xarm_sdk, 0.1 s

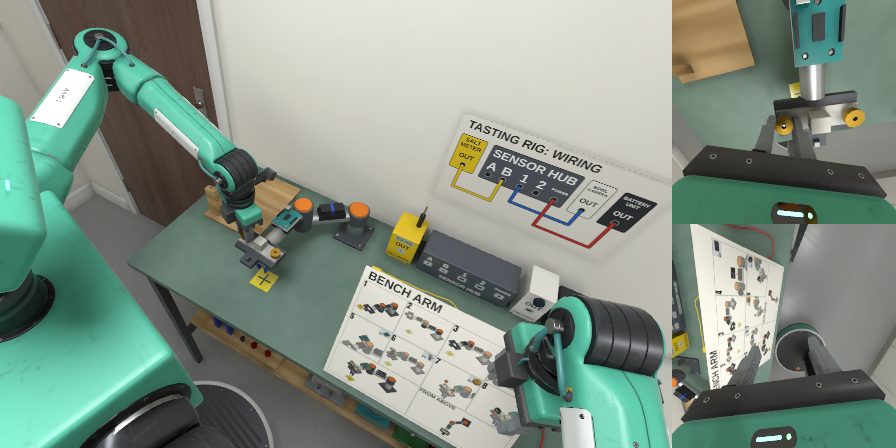R 441 -460 367, -1 0 -100, -81 -59 1, 70. L 437 153 172, 1 0 -100, -13 -99 0, 25. Base. Camera 140 -346 880, 52 39 -76, 69 -72 10
right.set_servo_cartesian([440.7, -460.2, 366.9, 179.6, 0.3, -53.7])
right.set_gripper_position(542)
left.set_servo_cartesian([436.5, 152.9, 172.3, 180.0, -0.3, -7.2])
left.set_gripper_position(192)
base.move(0.0, 0.0, 0.0)

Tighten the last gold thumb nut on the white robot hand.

right.set_servo_cartesian([440.5, -460.4, 366.9, 179.6, 0.3, -53.7])
left.set_servo_cartesian([437.0, 153.2, 172.7, 180.0, -0.3, -16.7])
left.set_gripper_position(0)
